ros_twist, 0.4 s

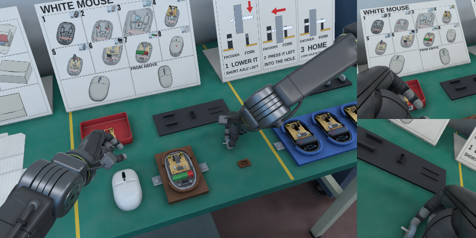R 464 -74 17, -10 23 -97, 90 -40 -19, 10, tips 13 22 104, 13 54 105, 5 36 57, -9 34 52, -17 33 47. L 498 194 112, 7 -59 -80, -99 9 -15, 5, tips 13 -27 104, 13 -53 106, 5 -36 63, -8 -33 55, -18 -32 50. Camera 123 236 596, 60 -30 -74, -47 -88 -3

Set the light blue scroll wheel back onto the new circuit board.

right_twist: {linear: {x: -0.002, y: 0.001, z: 0.006}, angular: {x: 0.00, y: 0.00, z: 0.00}}
right_gripper: {position: 0.000}
right_thumb: {thumb_x: 0.000, thumb_y: 0.000, thumb_z: 0.000}
right_index: {index_x: 0.000, index_y: -0.002, index_z: 0.000}
right_middle: {middle_x: 0.000, middle_y: 0.003, middle_z: -0.005}
right_ring: {ring_x: 0.000, ring_y: 0.002, ring_z: -0.005}
right_little: {little_x: -0.001, little_y: 0.003, little_z: -0.005}
left_twist: {linear: {x: 0.000, y: 0.000, z: 0.000}, angular: {x: 0.00, y: 0.00, z: 0.00}}
left_gripper: {position: 0.006}
left_thumb: {thumb_x: 0.000, thumb_y: 0.000, thumb_z: 0.000}
left_index: {index_x: 0.000, index_y: 0.000, index_z: 0.000}
left_middle: {middle_x: 0.000, middle_y: 0.000, middle_z: 0.000}
left_ring: {ring_x: 0.000, ring_y: 0.000, ring_z: 0.000}
left_little: {little_x: 0.000, little_y: 0.000, little_z: 0.000}
